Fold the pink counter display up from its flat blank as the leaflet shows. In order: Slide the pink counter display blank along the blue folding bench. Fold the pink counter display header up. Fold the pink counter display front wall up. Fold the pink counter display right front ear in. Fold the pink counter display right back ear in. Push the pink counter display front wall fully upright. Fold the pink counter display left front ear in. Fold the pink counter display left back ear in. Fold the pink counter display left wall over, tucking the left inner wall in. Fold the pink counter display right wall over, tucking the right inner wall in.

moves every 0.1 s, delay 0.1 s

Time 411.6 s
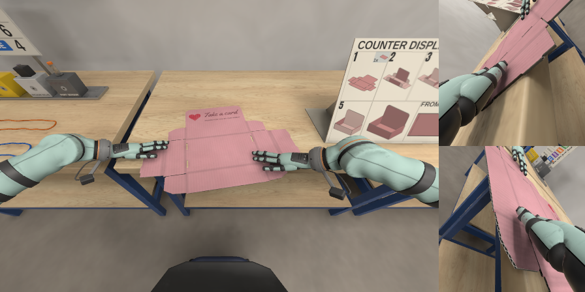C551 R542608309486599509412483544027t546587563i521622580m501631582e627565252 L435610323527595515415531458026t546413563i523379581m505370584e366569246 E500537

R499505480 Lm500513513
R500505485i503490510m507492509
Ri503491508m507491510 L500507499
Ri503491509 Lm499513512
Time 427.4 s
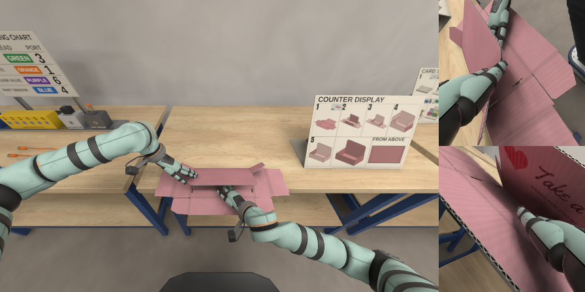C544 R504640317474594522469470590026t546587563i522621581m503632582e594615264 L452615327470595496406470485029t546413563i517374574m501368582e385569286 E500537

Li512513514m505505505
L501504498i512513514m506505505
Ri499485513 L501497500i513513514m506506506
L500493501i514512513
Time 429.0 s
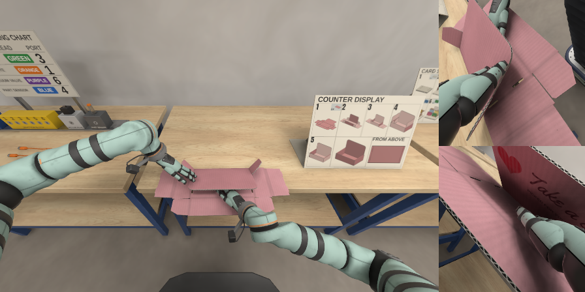C544 R504640317474594522469470590026t546587563i522620582m503631582e594615264 L452616326467594495407467487024t546413563i529381582m504372586e385569287 E500537

Ri498487512 Li502509508
Ri497486512 Li500507507
L498501500i498507507
Ri497487511 L498496499i498507507
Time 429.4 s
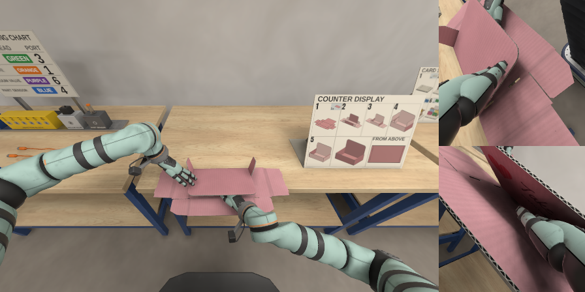C544 R504640317474594522469470590026t546587563i522620582m504631583e593615264 L452616326465594495407465488023t546413563i530382583m504372586e386569288 E500537

Rm496467524 L499490501i497507507
L498480510i498505505
L496472521i498504503
L496472530i498501501
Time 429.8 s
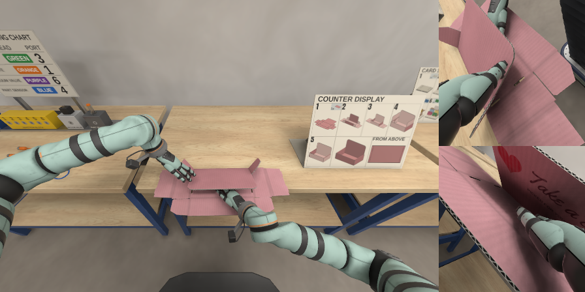C544 R504640317474594522469470590026t546587563i522620582m504631583e594615264 L451608330463593495408463488021t546413563i527387589m504372586e387563290 E500537

L496476536i496499499
L496482539i498498498
Ri498488511 L494489538i497498497
L486495533i498495495
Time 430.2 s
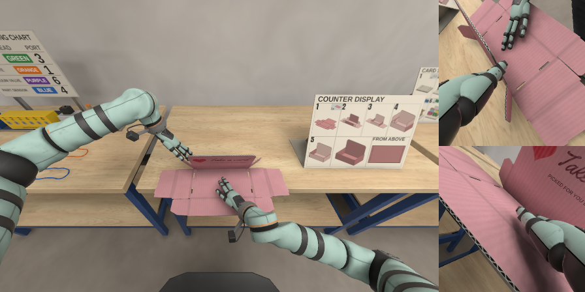C544 R504640317474594522469470590026t546587563i522620582m504631583e594615264 L449600346463593494408463489021t546413563i523386588m504372586e394559296 E500537

L478499524i499494495
L472498503501499502500i500496496
L472496482501498504500i501498498
L486497465500497506500
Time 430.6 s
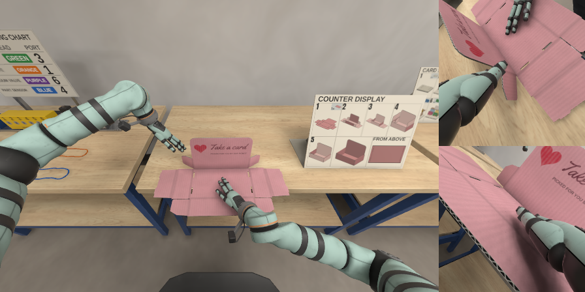C544 R504640316474594522469470590026t546587563i523620582m504631583e594615263 L438599348461592495409460487024t546413563i522381583m504372586e390558293 E500537

L504499458499496507500i500499499
L522502467499496504500e498499498
Ri498488511 L536506480
L542516495498501500500
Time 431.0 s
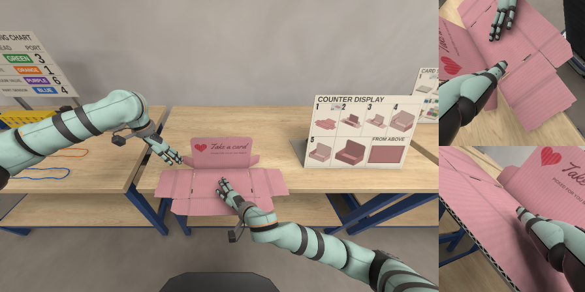C544 R504640317474594522469470590026t546587563i522620582m504631583e594615264 L445600334455589493412455483025t546413563i522380582m504372586e388557292 E500537

Ri498489510 L542524507499504500500
L540529512500504500500
L537531511
L534532508
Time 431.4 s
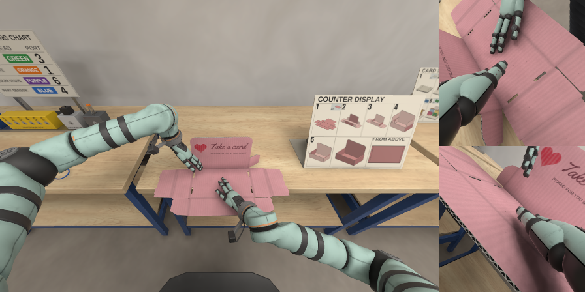C544 R504640317474594522469470590026t546587563i522620582m504631583e593615264 L462613338454589493412454487025t546413563i522380582m504372586e401565300 E500537

R501513498 L529533506
R501507498 L513532503
R501500498 L498528501
R501491498m496467523 L493519499
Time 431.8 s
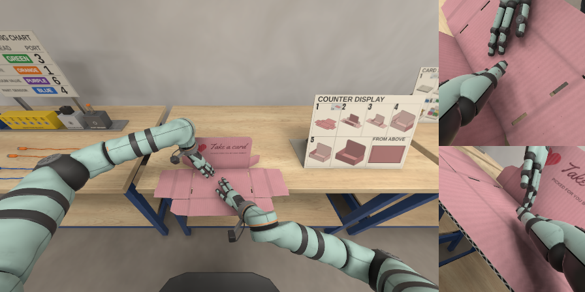C544 R504639317475594521469472591022t546587563i521616586m503628587e593615265 L469624340457590495411457487026t546413563i522380582m506368582e407573301 E500537

R502484497i499492507m497470520 L497515499m498502503
R506483494494496499500i501500500m499474515 L501511501i500500499m498506509
R509486491496491499500i502508493m499484509e515484510 Lm497508511
R508491486498488498500i502510491m499494503 Li500501500m497507510
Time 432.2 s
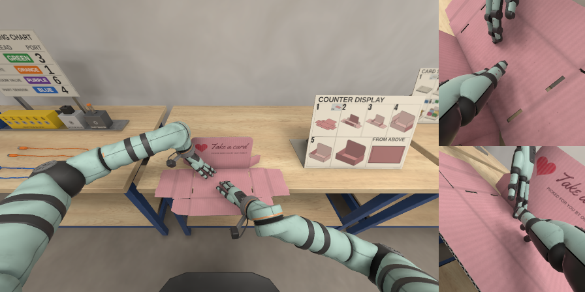C544 R506631314475596515463476590008t546587563i521612589m500603604e597611268 L468625340461592496409461487028t546413563i523380581m506365578e405575300 E500537

R506496483499485497500m499502499 Li500501501m496508510
R504498481500483497500i500504496m503522486 Li500500501m496509511
R503499480501483497500i500502498m504524484 Lm496509512
R503500480501483496500m504519485 Li500501501m496510513
